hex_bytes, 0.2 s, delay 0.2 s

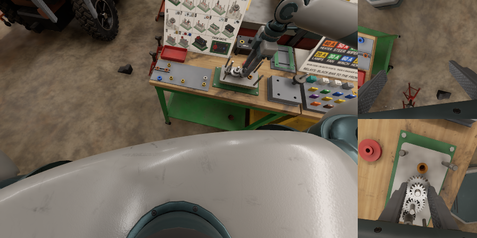R 337 469 443, 0 100 0, -12 0 -99, 42. L -369 259 490, 0 100 0, -98 0 -18, 128. Head -10 69. Camera 553, 0 93 36, 100 0 0

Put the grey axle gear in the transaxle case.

8278066B08027FD8E9AC17FF7FC800800800801000800800
